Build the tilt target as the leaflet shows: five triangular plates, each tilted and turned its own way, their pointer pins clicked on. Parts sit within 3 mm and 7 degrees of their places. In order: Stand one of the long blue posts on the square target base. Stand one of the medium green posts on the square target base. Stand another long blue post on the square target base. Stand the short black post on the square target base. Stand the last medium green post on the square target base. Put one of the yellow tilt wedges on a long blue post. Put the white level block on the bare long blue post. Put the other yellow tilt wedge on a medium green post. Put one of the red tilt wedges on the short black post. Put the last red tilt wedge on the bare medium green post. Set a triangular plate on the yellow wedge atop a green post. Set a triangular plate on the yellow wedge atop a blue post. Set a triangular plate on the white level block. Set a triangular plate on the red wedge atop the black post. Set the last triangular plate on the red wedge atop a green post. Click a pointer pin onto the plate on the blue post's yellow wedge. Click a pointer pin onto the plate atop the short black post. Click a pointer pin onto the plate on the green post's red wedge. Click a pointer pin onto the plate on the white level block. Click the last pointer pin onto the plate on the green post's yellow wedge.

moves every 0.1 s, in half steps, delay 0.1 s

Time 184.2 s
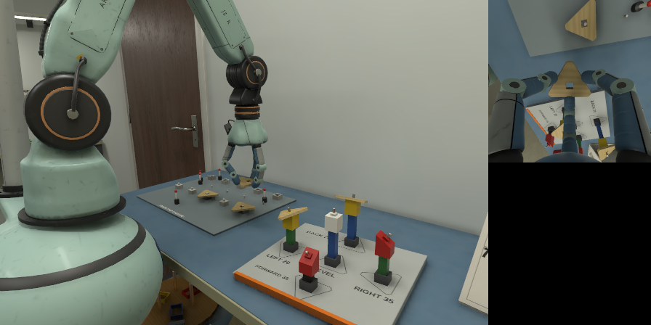C513 R505555438498600501600502499039t500472646i524513647m476514648e462423409

R567484412497572500500
R569484413497572500500
R567486412496574501500
R567486412496572501500
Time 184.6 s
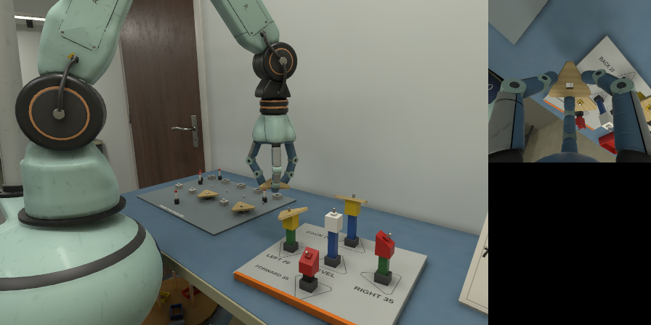C513 R519551418498600502584503446039t500472646i524513647m476514648e466423401

R572484411497570500500
R573484412497566500500
R563490419497548500500
R552500430497530500500
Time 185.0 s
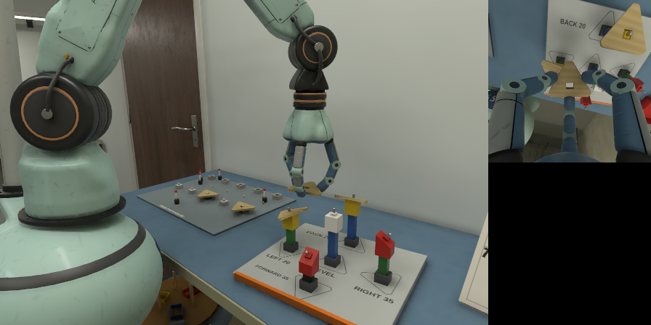C513 R534548399497600502546503411039t500472646i524513647m476514648e473425394

R534512455497514500500
R518520476
R508516491499502499500
hold
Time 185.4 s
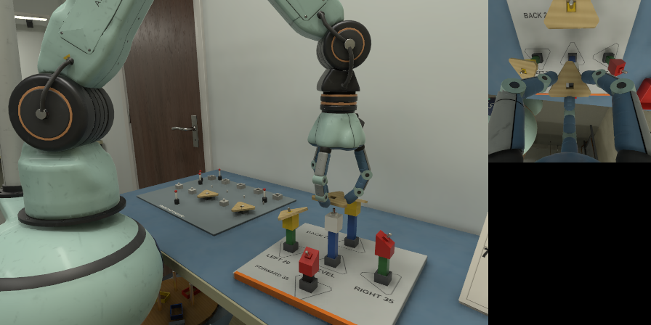C513 R541550388497600502533502406039t500472646i524514647m476514648e479428390

R499502501499500499500
R500500500
R500500500
R501506501499498499500
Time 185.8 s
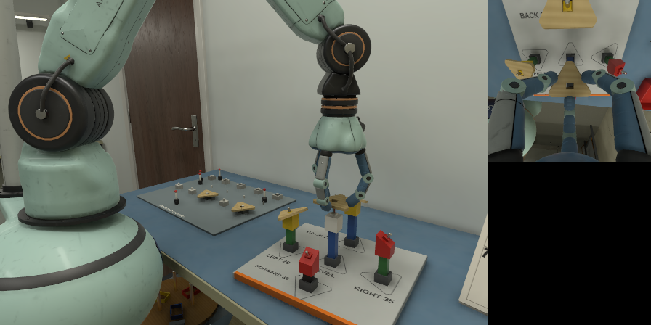C513 R542551388498600501532502405039t500472646i524514647m476514648e480428390

R500512503497496497500
R500514503
R499514501499498499500
R500512500
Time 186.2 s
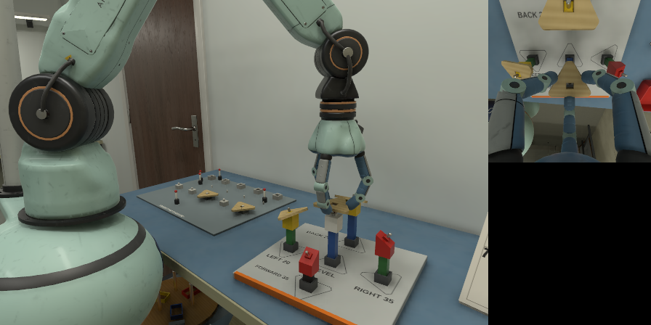C513 R542553388499600500534500406039t500472646i524514647m476514648e480429390

R500508500
R500504500
hold
hold
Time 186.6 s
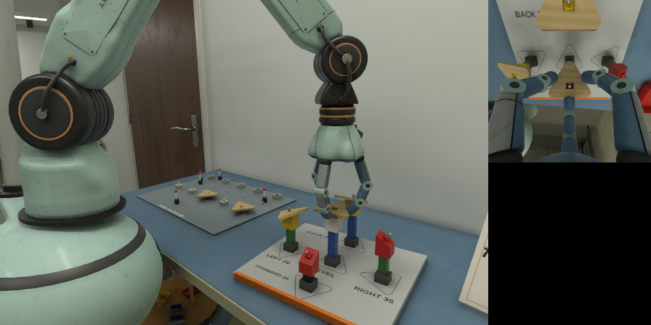C513 R542555388499600499534500406039t500472646i524514647m476514648e481430390

R500504500
R499506501
R499506501
R499504499
R499504499
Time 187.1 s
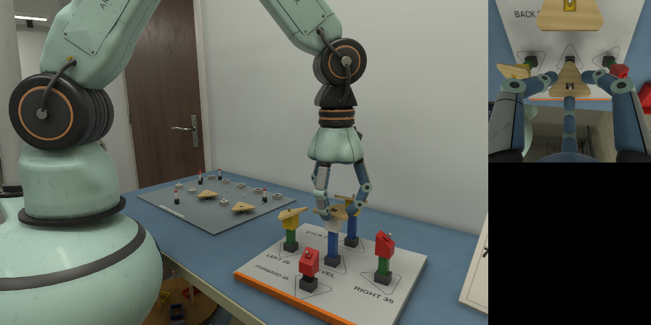C513 R542556388499600499534500406039t500472646i524514647m476514648e482430390

R499504499
hold
hold
hold
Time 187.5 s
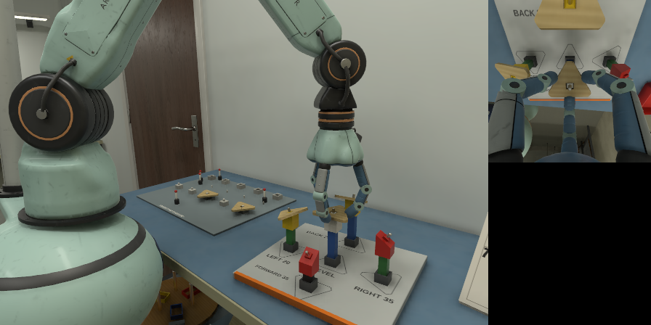C513 R541556388499600499534500406039t500472646i524514647m476514648e482430390

Rt500501500i499500500m501500499
Rt500501500i499500500m501500500
Rt500498500i502501500m498501500
Rt500496500i503502500m497502500
Rt500489499i508505499m490506499
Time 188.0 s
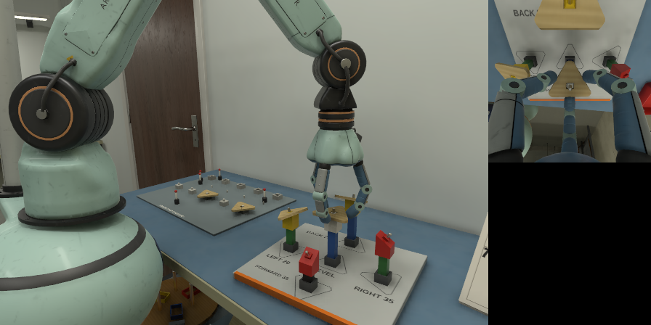C513 R541556388499600499534500406043t500471647i526515647m474515648e482430390

Rt500490500i508505499
Rt500494500m494504499
Rm498501499
R500492500
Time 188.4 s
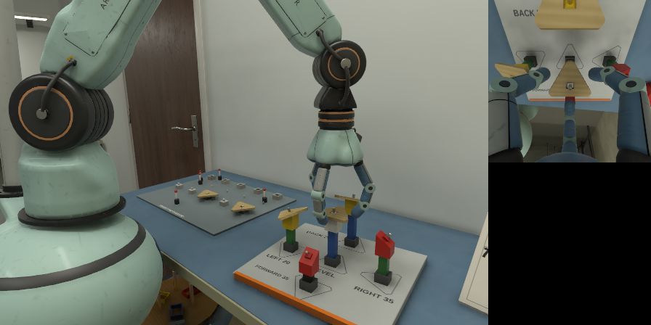C513 R541556388499600499534500406062t500461647i534519646m466520647e482430390

R501476499
R497462506
R489456517500498500500
R475466540500490500500
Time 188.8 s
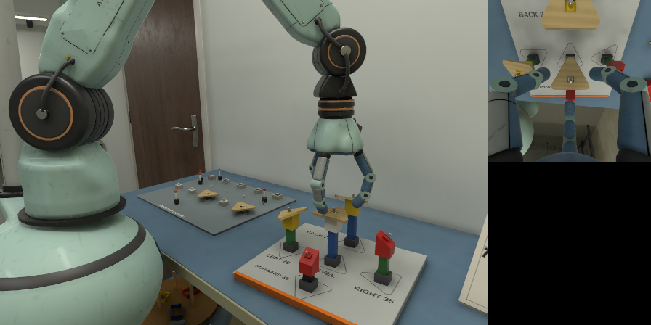C513 R541550389499600499534500406063t500461647i534520646m466520646e479428390

R461488565500480500500
R454510581500472500500
R451524587501466501500
R445530589501462501500
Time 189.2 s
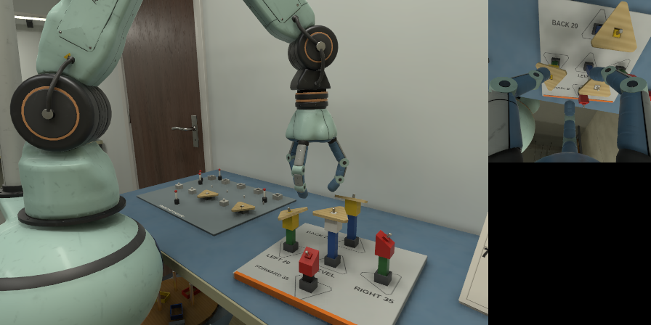C513 R532549404500600499549499413063t500461647i534520646m466520646e472425395

R440530589501462501500
R440528589501464501500
R444530591501464501500
R444530591503462500500
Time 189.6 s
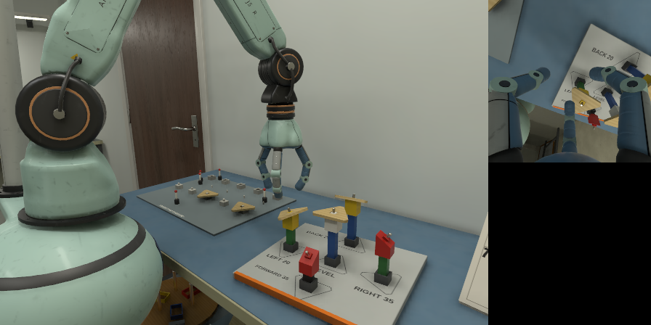C513 R520555423500600498571499430063t500461647i534520646m466520646e470425404

R444530591503462500500
R441530591501464501500
R440534592501464501500
R442536589503466500500
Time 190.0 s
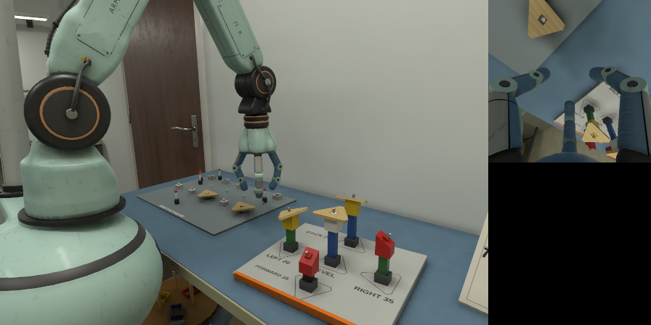C513 R508562443500600498588499452063t500461647i534520646m466520646e468427414

R447534582503470500500
R459534564503478503500
R478538540
R492532520
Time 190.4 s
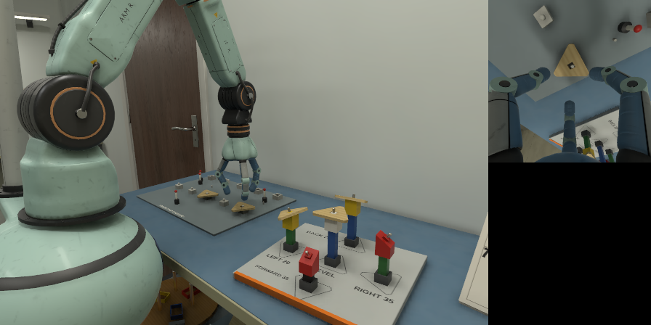C513 R498570459500600499595500470063t500461647i534520646m466520646e467431425

R497516506
R500504500501498499500
hold
R500498500500500500500
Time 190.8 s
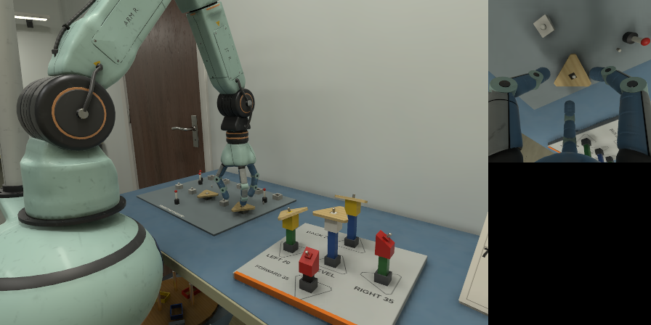C513 R497573460500600500596500471063t500461647i534520646m466520646e469434429

hold
hold
R506512503
R509526506
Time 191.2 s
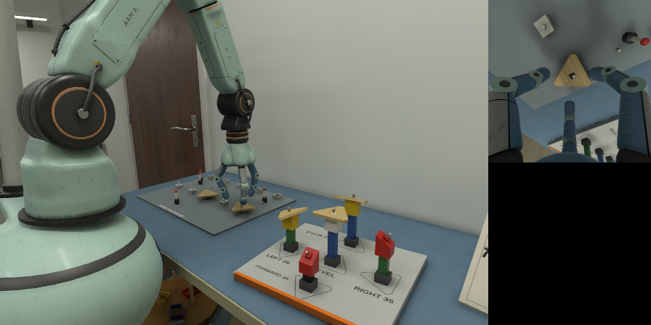C513 R497573460500600500596500471063t500461647i534520646m466520646e469434429

R507534504
R503532503
R500518500
hold
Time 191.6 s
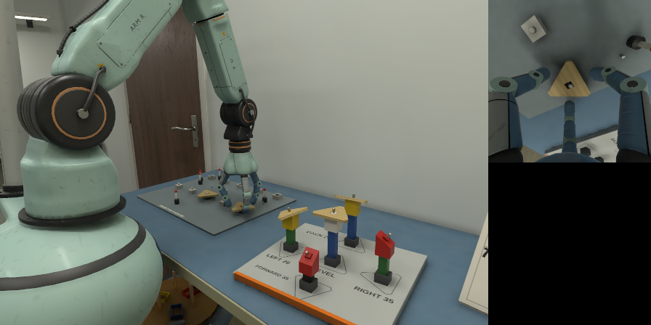C513 R498580461499600499596500471063t500461647i534520646m466520646e472438432

hold
Rt500510500i492495500m509495500
R500502500t500513500i489493500m511494500
Ri490494500
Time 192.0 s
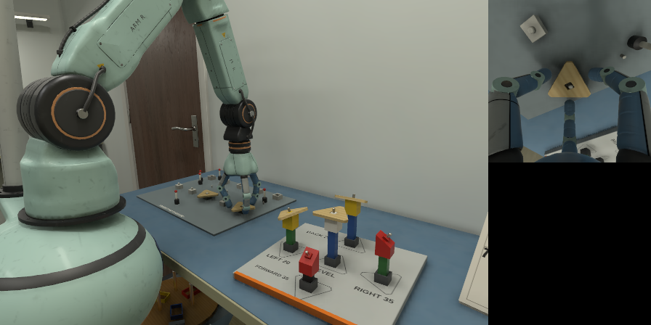C513 R498580461500600500596500471054t500466647i531518646m470518646e473439433

R500500500m505497500
Ri496498500m504498500
Rt500503500i494497500m506496500
Rt500504499i492496499m507495499
Rt500505499i490496498m509494498
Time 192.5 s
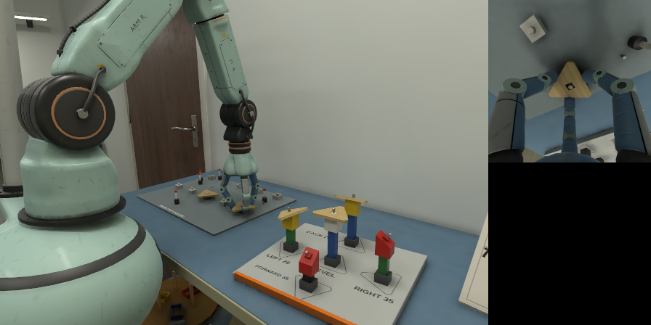C513 R498580461500600500596500471041t500472647i525514648m475514648e473439433

Rt500506497i489495496m510494496
Rt500507497i488495495m512495495
hold
hold
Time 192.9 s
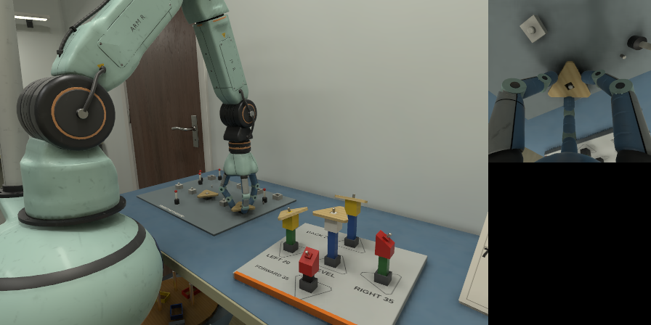C513 R498580461500600500596500471039t500472647i524514647m476513647e473439433

R500486500
R501470499
R506452489501500499500
R511440472503500497500
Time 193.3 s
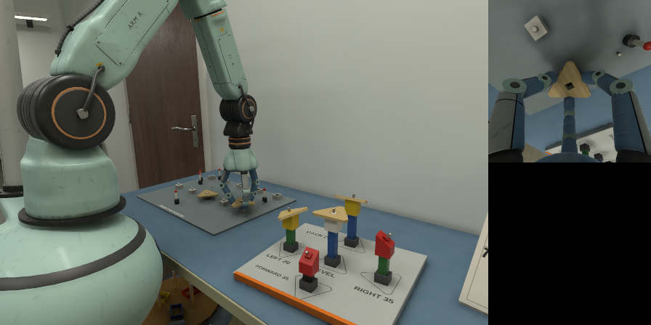C513 R499575460500600500596500471039t500472647i524514647m476513647e471437431

R521440445507498496500
R531450418510496493500
R541458408513496490500
R545464406513496487500
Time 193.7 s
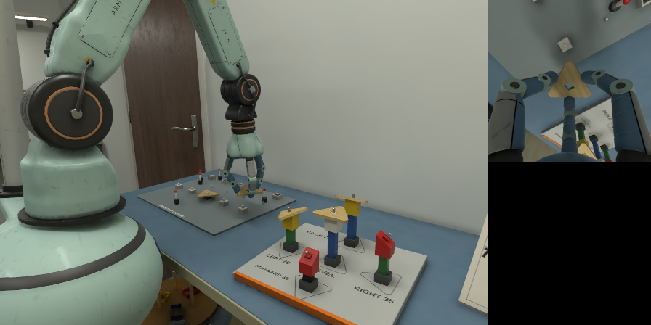C513 R504563447504600506596498473039t500472647i524514647m476513647e466427418

R546468405513496487500
R545468404513496487500
R542470401513496487500
R538472399511494486500
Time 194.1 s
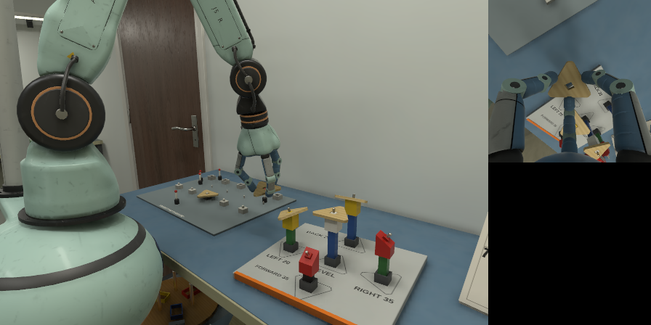C513 R514556427513598518596492475039t500472647i524514647m476513647e463421402

R531474398511494486500
R525474395511496486500
R519480395511496486500
R514486392513494487500
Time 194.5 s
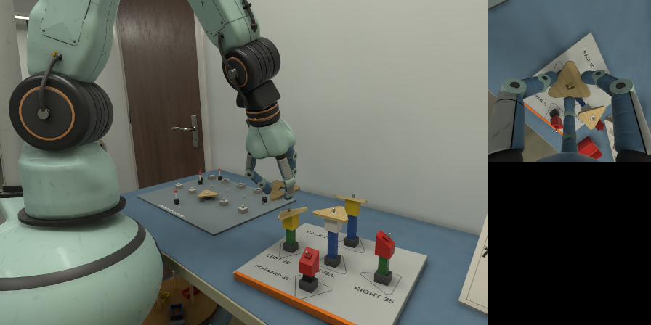C513 R520550404523593528596484476039t500472647i524514647m476513647e459419391

R509490391513494487500
R509496391511496486500
R509508394511496486500
R507522400510496487500
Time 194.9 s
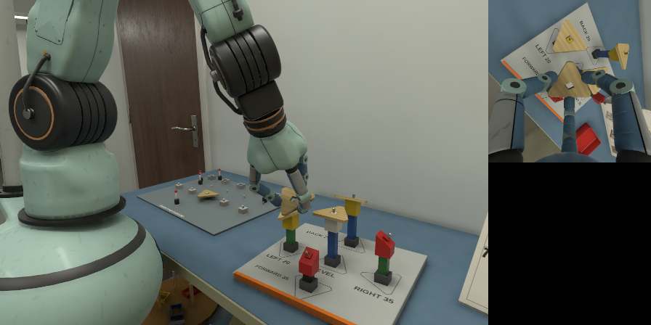C513 R523548381531587538595476478039t500472647i524514647m476513647e461419380

R504544422507498490500
R503560449506498491500
R501558476
R500544494
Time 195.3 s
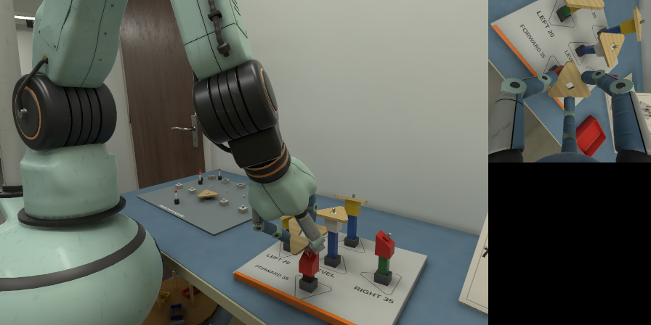C513 R523558366536582544593471478039t500472647i524514647m476513647e471426364

R500524503
R500508503500500500500
hold
hold
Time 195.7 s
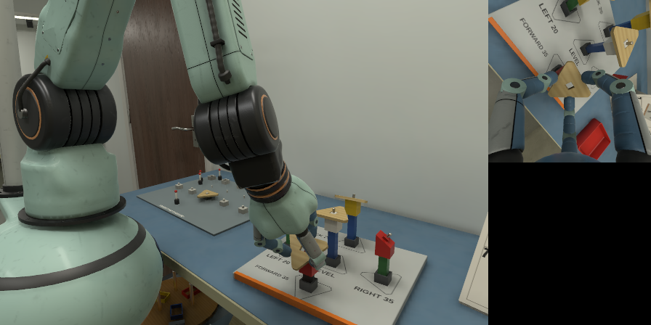C513 R524562366536582544593471478039t500472647i524514647m476513647e476430361

R501502504
R503502508
R501504510
R501506507
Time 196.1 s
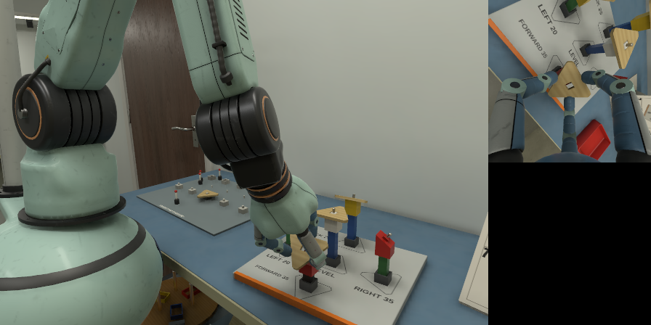C513 R524563367536582544593471478039t500472647i524514647m476513647e477430361

R503508506
R504510507
R504510507
R504506504
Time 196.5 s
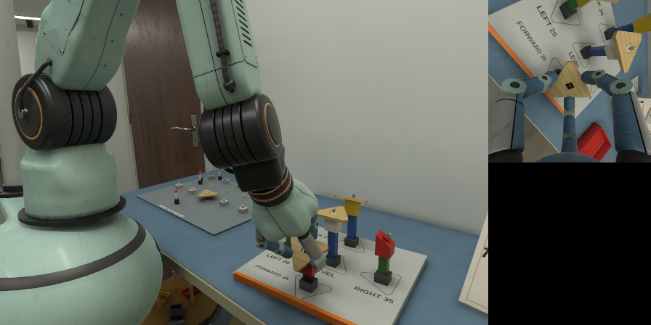C513 R525565369536582544593471478039t500472647i524514647m476513647e478431361

R501504501
hold
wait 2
R501500499
hold
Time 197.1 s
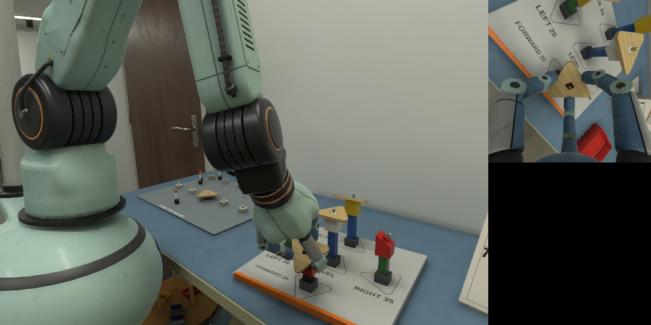C513 R525565369536582544593471478039t500472647i524514647m476513647e479432361

R503502500
hold
R503504503
hold
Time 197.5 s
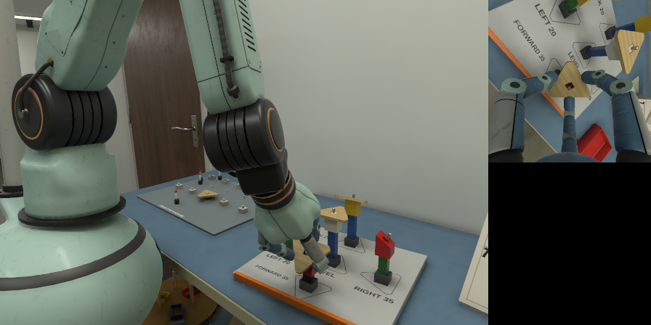C513 R525566369536582544593471478039t500472647i524514647m476513647e480432361

R501504501
R501502501
hold
hold
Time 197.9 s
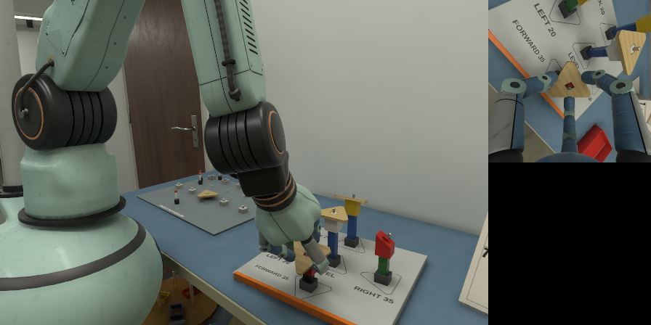C513 R526566370536582544593471478039t500472647i524514647m476513647e481433361

hold
Rt500501500i499500500m501500500
Rt500501500i499500500m501500500
Rt500498500i502501500m498501500
Rt500496500i503502500m497502500
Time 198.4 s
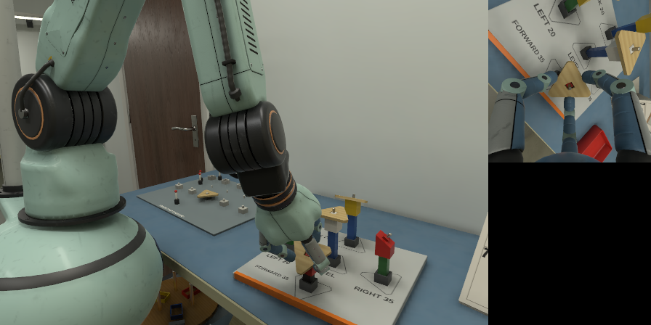C513 R526566370536582544593471478041t500472647i525515648m475514648e481433361

Rt500489499i509505499m491505499
Ri509505499m491505499
Rt500494500m494504499
Ri503501499
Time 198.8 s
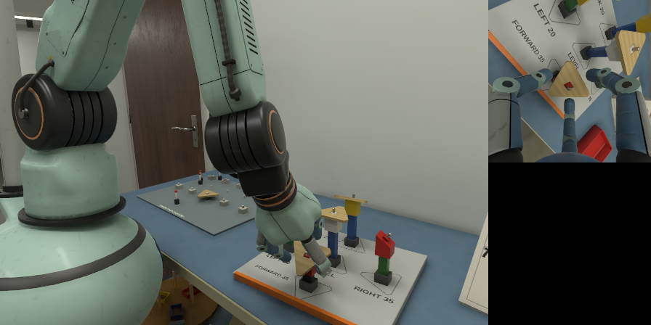C513 R526566370536582544593471478058t500463646i531519647m468518647e481433361

R500498500
R494488494
R490476487m501500500
R489460489
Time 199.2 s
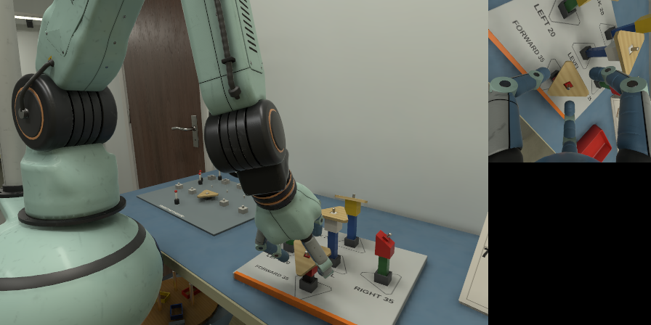C513 R525565369536582544593471478063t500461647i534520646m465520647e480432361

R494446500499498499500
R497436528492490497500
R500436559486480494500
R502450589482472493500
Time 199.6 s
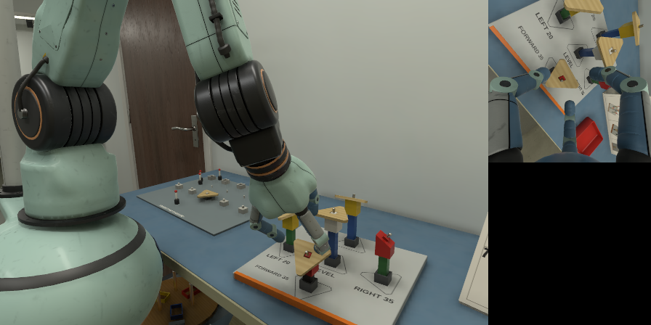C513 R524554370536583543593469482063t500461647i534520646m466520647e470425368

R502468606477464492500
R503488613476462493500
R506500619476460493500
R505506620479460493500
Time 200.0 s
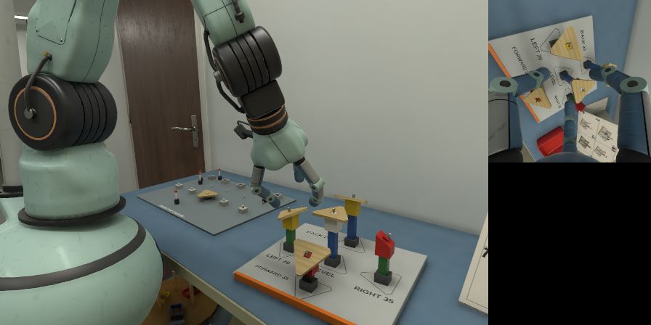C513 R524547391531588537593463510063t500461647i534520646m466520647e460419383

R502508620479460493500
R496514617480458494500
R491518617479456496500
R482520615479454496500
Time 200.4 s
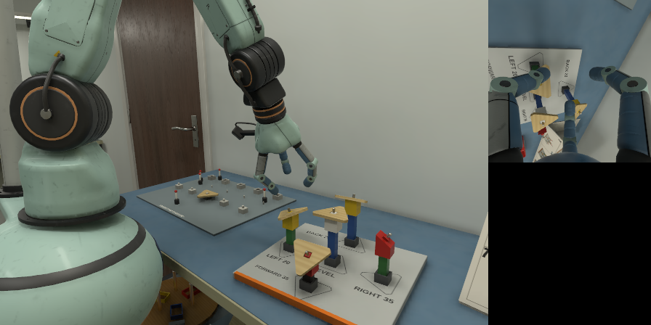C513 R524549417525592529582464544063t500461647i534520646m466520647e461419394

R469522613480452497500
R454522606480452500500
R442520598480452500500
R433522591483452500500
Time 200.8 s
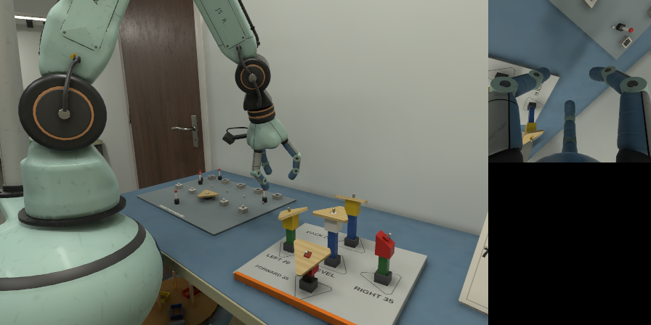C513 R518554441517596521561473575063t500461647i534520646m466520647e463422406

R425522587484452501500
R420524581483452503500
R416524577484454504500
R410524574486454506500
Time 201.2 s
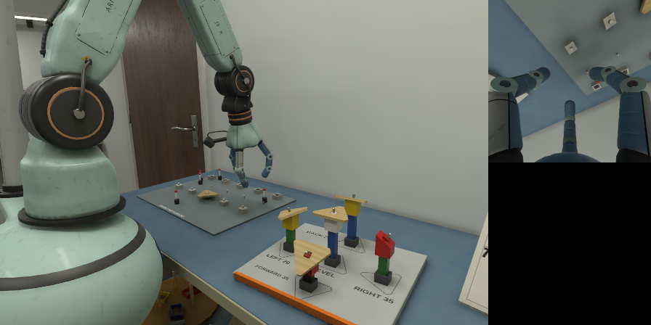C513 R502559460511599513530485594063t500461647i534520646m466520647e461425418

R408524573487454507500
R410524571487454507500
R414524573489458509500
R427528574492466509500
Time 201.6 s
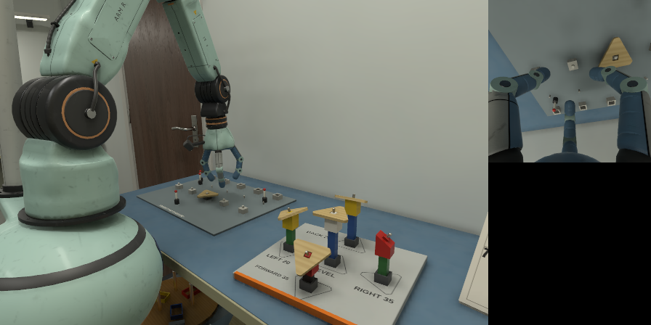C513 R483564476504600504497496600063t500461647i534520646m466520647e457430431

R444532568494476506500
R465536550499488504500
R485534524
R494520509
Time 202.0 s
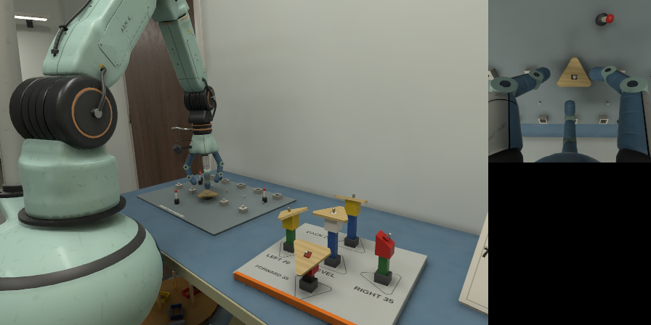C513 R470571490500600499478501598063t500461647i534520646m466520647e454437443

R499506501
hold
hold
R506510503500498500500
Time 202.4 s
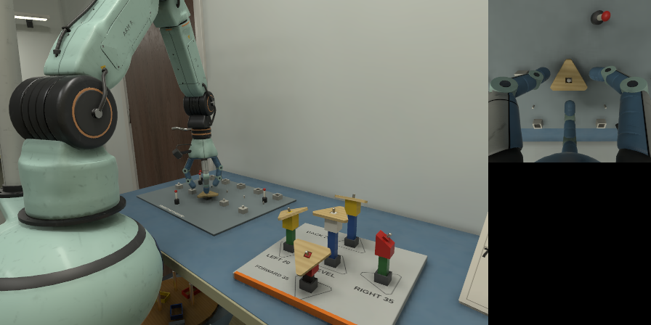C513 R469574491500600500478500598063t500461647i534520646m466520647e454439445

R510522504
R507530504500500500500
R503530503
R500518500
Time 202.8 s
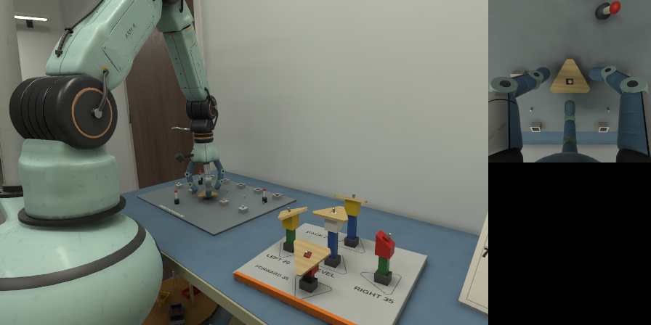C513 R471578492500600500478500597063t500461647i534520646m466520647e455442447

hold
hold
hold
Rt500513500i489494501m511493500
